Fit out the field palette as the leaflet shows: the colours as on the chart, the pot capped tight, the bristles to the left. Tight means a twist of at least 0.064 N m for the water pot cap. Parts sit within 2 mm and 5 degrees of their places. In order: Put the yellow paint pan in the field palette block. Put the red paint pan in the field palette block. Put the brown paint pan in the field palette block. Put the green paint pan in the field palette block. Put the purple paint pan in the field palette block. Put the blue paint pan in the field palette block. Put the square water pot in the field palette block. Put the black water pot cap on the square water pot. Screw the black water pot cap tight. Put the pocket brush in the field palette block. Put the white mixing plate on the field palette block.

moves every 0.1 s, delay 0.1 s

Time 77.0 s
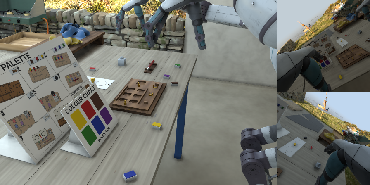C529 R490581567500600501405500531119t521486652i530630654m506630655e592573632 L526555424500600500595500469119t521513652i530370654m506370654e599561331

hold
B505500500
B518500500
B535500500
B548500500
B552500500
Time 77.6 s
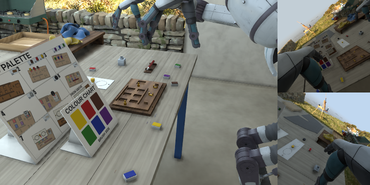C529 R483580569499600501405499531119t521486652i530630654m506630655e586573634 L519554426499600501595501469119t521514652i530370654m506370654e593562333

B545500500
B530500501
hold
hold
hold
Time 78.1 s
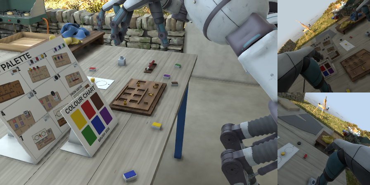C529 R465582574501600500405501531119t521486652i530630654m506630655e568573639 L501556431500600500595500469119t521514652i530370654m506370654e575561339

hold
hold
hold
hold
hold
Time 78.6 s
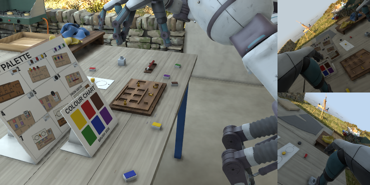C529 R466582574500600501405500531119t521486652i530630654m506630655e569573639 L502555431500600500595500469119t521514652i530370654m506370654e576561338

hold
hold
L499501500500501500500t500499500i500501500m500501500
L500502500500502500500t500497501i500502501
L501505500500504500500t500484504i500511503m500508501
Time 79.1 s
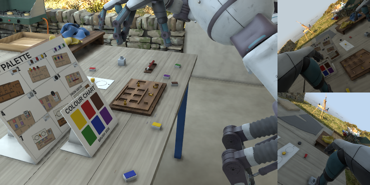C529 R466581574500600501405500531119t521486652i530630654m506630655e569573639 L502555431500600500595500468119t521513652i530372654m506370654e576562338

L502509501500506500500t500496501i500504501m500503500
L502513501500509500500t500499500i500502500m500504500
L503516500500511500500t500499500i500501500m500499500
L503518499500513500500t500502499i500499499m500501499
L504520499500515500500t500498500i500502500m500504500
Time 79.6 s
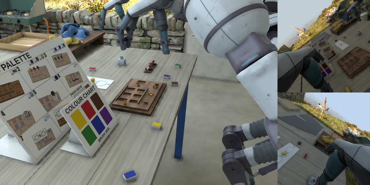C529 R466581574500600501405500531119t521486652i530630654m506630655e569573639 L504561431499600500590501455109t521505654i530378655m506375655e574571339

L504522499500516499500t500498499i500502499
L503523499500516499500t500497499i500504499m500505500
L503524499500516500500t500497500i500504500m500505500
L504523499500516500500t500495501i500504501m500502500
L505523499500517500500t500483501i500511501m500506500
